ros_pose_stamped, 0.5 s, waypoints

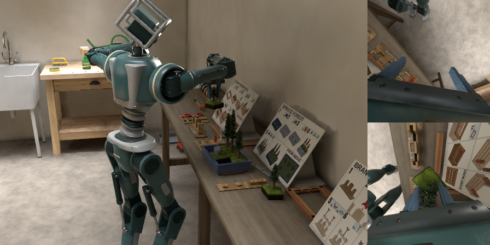R 516 0 248, 0 0 -100, 97 -23 0, 43. L 269 328 315, 0 0 -100, -29 96 0, 110. Base. Camera -997 -1622 877, 59 74 -34, 78 -62 0
right_pose: {position: {x: 0.5159, y: -0.0004, z: 0.2484}, orientation: {x: 0.783, y: 0.622, z: -0.002, w: 0.001}}
right_gripper: {position: 0.0435}
left_pose: {position: {x: 0.2692, y: 0.3285, z: 0.3146}, orientation: {x: -0.147, y: 0.989, z: 0.001, w: 0.001}}
left_gripper: {position: 0.1100}
base: {forward: 0.0000, left: 0.0000, turn_left: 0.000}

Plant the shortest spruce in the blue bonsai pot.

right_pose: {position: {x: 0.5160, y: -0.0001, z: 0.2491}, orientation: {x: 0.783, y: 0.622, z: -0.002, w: 0.002}}
right_gripper: {position: 0.0340}
left_pose: {position: {x: 0.2692, y: 0.3288, z: 0.3145}, orientation: {x: -0.147, y: 0.989, z: 0.001, w: 0.001}}
base: {forward: -0.0615, left: -0.0628, turn_left: -0.074}
